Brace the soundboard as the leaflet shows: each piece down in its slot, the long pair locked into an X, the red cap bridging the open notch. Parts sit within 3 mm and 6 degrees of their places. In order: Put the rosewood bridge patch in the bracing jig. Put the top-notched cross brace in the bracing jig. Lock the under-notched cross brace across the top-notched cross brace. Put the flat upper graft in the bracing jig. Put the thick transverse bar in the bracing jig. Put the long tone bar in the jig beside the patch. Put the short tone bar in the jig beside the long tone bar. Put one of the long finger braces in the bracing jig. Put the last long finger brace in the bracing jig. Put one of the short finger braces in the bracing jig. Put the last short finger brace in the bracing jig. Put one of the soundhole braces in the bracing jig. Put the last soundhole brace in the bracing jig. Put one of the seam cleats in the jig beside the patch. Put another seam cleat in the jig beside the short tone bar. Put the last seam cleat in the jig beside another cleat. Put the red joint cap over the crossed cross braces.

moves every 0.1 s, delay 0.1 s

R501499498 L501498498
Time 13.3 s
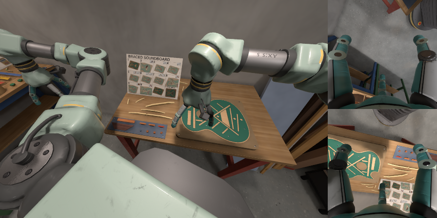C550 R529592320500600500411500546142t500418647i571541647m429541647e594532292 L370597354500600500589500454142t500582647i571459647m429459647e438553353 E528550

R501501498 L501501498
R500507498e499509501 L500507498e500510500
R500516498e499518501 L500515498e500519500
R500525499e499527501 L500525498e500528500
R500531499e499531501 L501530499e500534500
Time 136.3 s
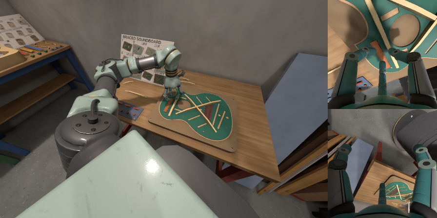C550 R610580237499600500409499541142t500418647i571541647m429541647e627532169 L513616375508600497596492474033t500524647i522488647m479488646e440569362 E545550

L429497526500451503500
L429498527500451503500
L429498526500450503500
L428498526499450503500
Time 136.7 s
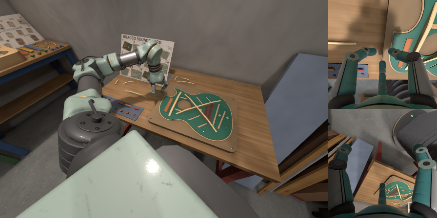C550 R610580237500600500409499541142t500418647i571541647m429541647e628532169 L490614384505600500596495528032t500524647i521488646m479488646e423564355 E545550

L427499525499450503500
L426501525499451503500
L434507522499457503500
L449516516499469502500
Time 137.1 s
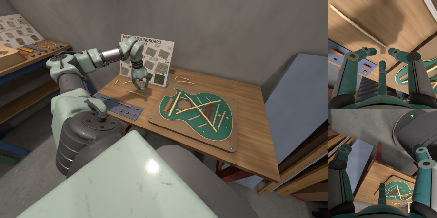C550 R610580237500600500409499541142t500418647i571541647m429541647e628532169 L466614393501600501565498576032t500524647i521488646m479488646e410556348 E545550

L468521511499482501500
L484518506
L494511503t500500499
L499506501501499500500
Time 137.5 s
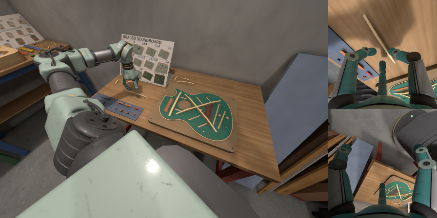C550 R610580237500600500409499541142t500418647i571541647m429541647e628532169 L452620398500600499541501591032t500524647i521488646m479488646e407553345 E545550

hold
hold
hold
L500499499
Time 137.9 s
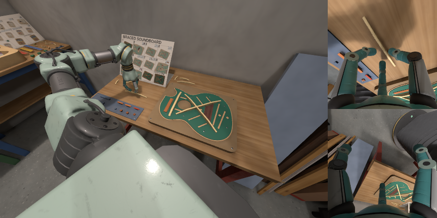C550 R610580237500600500409499541142t500418647i571541647m429541647e628532169 L452622399500600500540500592032t500524646i521488646m479488646e407554345 E545550

hold
hold
hold
L500498498
hold
L501498497
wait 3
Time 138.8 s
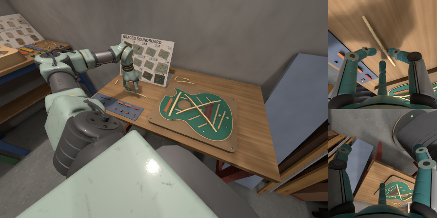C550 R610580237500600500409499541142t500418647i571541647m429541647e628532169 L452622399500600500540500592032t500524646i521488646m479488646e407554345 E545550

L500506499t500497500i497502500m503501500
L500514498t500498499i497502499m503501499
L500518498t500495498i493504497m507504497
L500516498500499500500t500500501i499500500m500501500
L500511498t500498500i497502499m503502499
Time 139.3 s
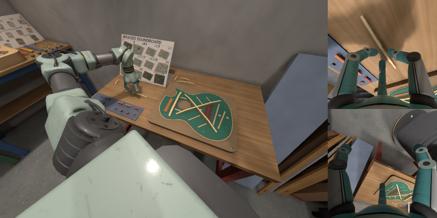C550 R610580237500600500409499541142t500418647i571541647m429541647e628532169 L452626399500600500540500592025t500521645i518490645m483490645e407554345 E545550

L500507498t500500501i502499502m498499502
L500504499500500500500t500498499i499501500m502501500
L500503499t500501500i502499501m498498501
Lt500500501m499499501
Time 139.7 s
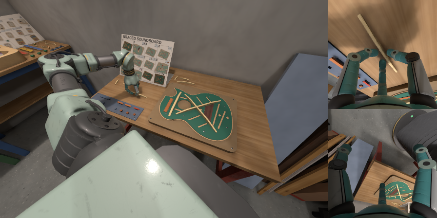C550 R610580237500600500409499541142t500418647i571541647m429541647e628532169 L453630399500600500539500592024t500520646i517490646m483491646e408555345 E545550

L499500499i501499501
hold
hold
hold
Lt500495500i496502500m504502500
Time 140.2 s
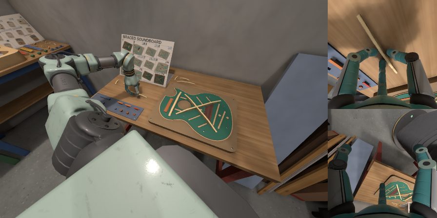C550 R610580237500600500409499541142t500418647i571541647m429541647e628532169 L452630399500600500539500592025t500520647i518490647m482489647e408556346 E545550

Lt500494500i496503500m505503500
Lt500494500i496503500
Lt500494500i495503500m505503500
Lt500494500i495503500m505503500
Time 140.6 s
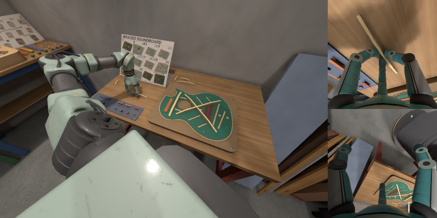C550 R610580237500600500409499541142t500418647i571541647m429541647e628532169 L452630399500600500539500592015t500514647i514492647m486492647e408556346 E545550

Lt500499500i497501500m505503500
Lt500500499i500500499m506504499
L500497499m506505499
L500494499t500496498i498502499m502502498
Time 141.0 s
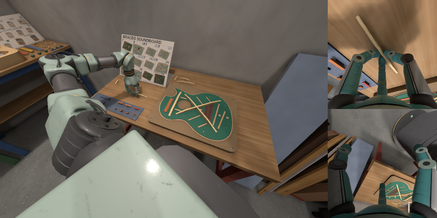C550 R610580237500600500409499541142t500418647i571541647m429541647e628532169 L452630399500600500539500592010t500514648i511492647m491494648e408556346 E545550

L500490499t500492497i494505497m504503497
L500487498t500491496i492506496m505504496
L500485499m505505497
L500484499i496505498m504506497
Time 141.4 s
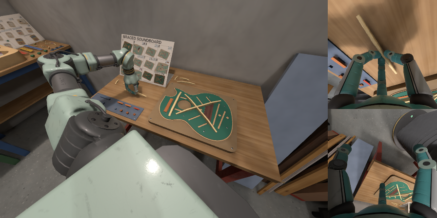C550 R610580237500600500409499541142t500418647i571541647m429541647e628532169 L452628399500600500539500592005t500513647i508494645m494494646e408555345 E545550

L500484499t500493497i497505498
L500486499
L500490498
hold
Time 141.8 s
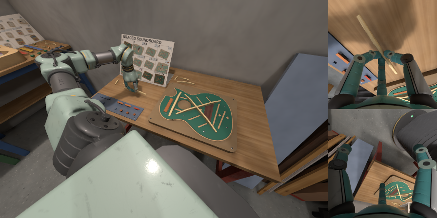C550 R610580237500600500409499541142t500418647i571541647m429541647e628532169 L452623399500600500539500592005t500513647i508494646m494494646e407554345 E545550

Li498505498m503507497
hold
hold
L507484495500499500500i495504497m506505496
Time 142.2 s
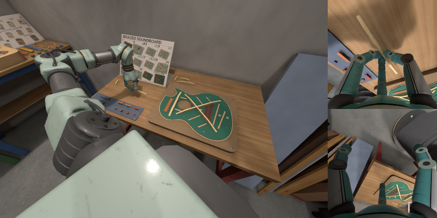C550 R610580237500600500409499541142t500418647i571541647m429541647e628532169 L453622399500600500539500592005t500513647i508494646m493494646e407554345 E545550

L517472490500496500500
L539470482500489500500
L558479475499481501500
L572489471499476501500
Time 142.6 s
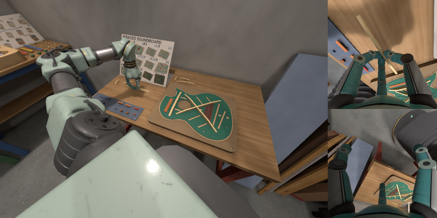C550 R610580237500600500409500541142t500418647i571541647m429541647e628532170 L460615395500600500532500595005t500513647i508494645m494494646e408554346 E545550

L577494470499474501500
L577496470499473500500
L576496469499473500500
L576498469498473500500e561523525
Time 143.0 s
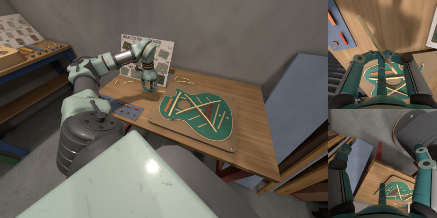C550 R610580237500600500409499541142t500418647i571541647m429541647e628532169 L485614386499600498503502600005t500513647i508494645m494494646e421565354 E545550

L578499469498473500500e566514524
L580500469498473500500e568508521
L581500468499473500500e572503518
L580499468499473499500e572502513
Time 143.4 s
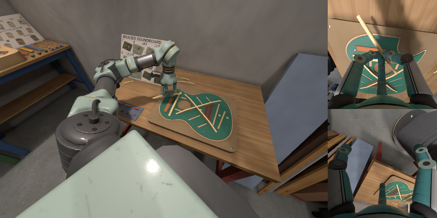C550 R610580237500600500409500541142t500418647i571541647m429541647e628532169 L512614376500600496472504596005t500513647i508494645m494494646e442571362 E545550

L580498469499472499500e574499509
L579497469499472499500e575498504
L578497469499473499500e577498499
L577497469499473499500m504506497e577499493
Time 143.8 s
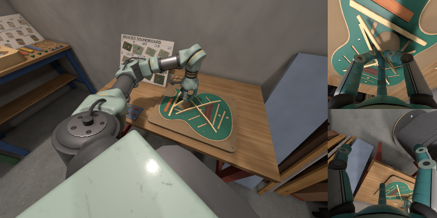C550 R610580237500600500409499541142t500418647i571541647m429541647e627532169 L538614366502600495443505582005t500513647i508494645m494494646e466571366 E545550

L577498469499473499500e576497488
L576499467499472499500e575496483
L573501467499474498500e571497479
L559510473500479498500e555501480
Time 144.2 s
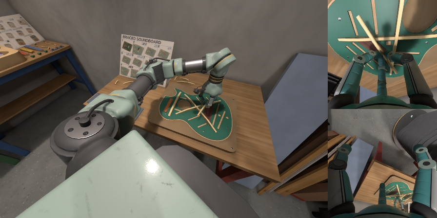C550 R610580237500600500409499541142t500418647i571541647m429541647e627532169 L564614356503600494421506561005t500513647i507494645m494494646e490570363 E545550

L543519482500486499500
L523521491
L510517497500497499500
L502511500
